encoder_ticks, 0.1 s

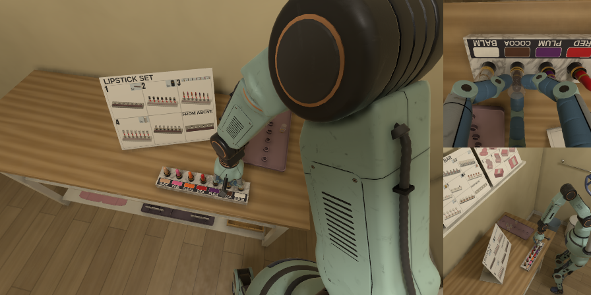R joints -26 28 127 -14 19 -6, 348 167 85, 4 -2 -100, 70 71 2, 15, tips 0 -15 146, 12 7 146, -15 9 147. Torso joints 305. Base. Head -3 56. Camera 41 207 746, 56 -3 -83, -5 -100 0
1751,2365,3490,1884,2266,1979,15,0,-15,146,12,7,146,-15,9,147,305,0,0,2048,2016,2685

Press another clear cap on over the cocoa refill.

1752,2376,3488,1878,2257,1986,0,-1,-1,139,-6,-3,135,4,-4,134,305,0,0,2048,2016,2685
